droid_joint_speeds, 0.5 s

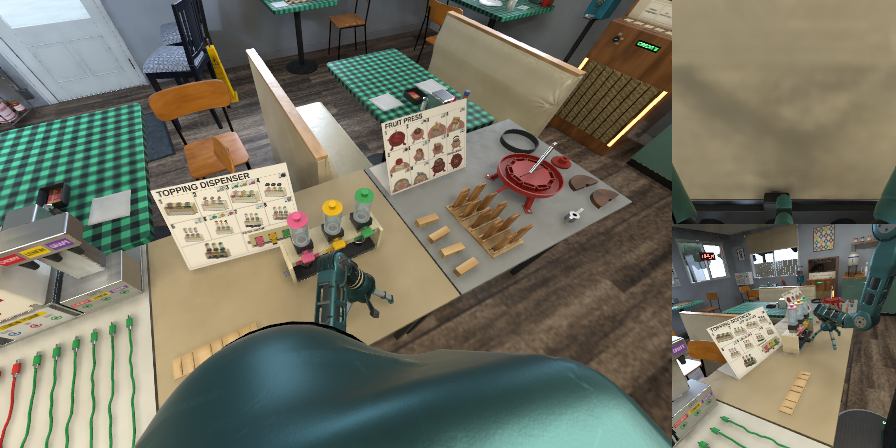R joints 28 3 93 -41 -97 -94, 317 -208 22, -4 0 -100, 49 87 -2, 148, tips 0 -109 135, 94 54 138, -94 54 138. Torso joints 763. Base. Head -25 55. Camera 96 -31 847, 52 -24 -82, -42 -91 0

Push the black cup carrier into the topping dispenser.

[-0.02, 0.01, -0.08, -0.01, 0.04, 0.06, 0.00, 0.000, 0.000, 0.000, 0.000, 0.000, 0.000, 0.000, 0.000, 0.000, 0.000, 0.000, 0.000, 0.000, 0.00, 0.00]
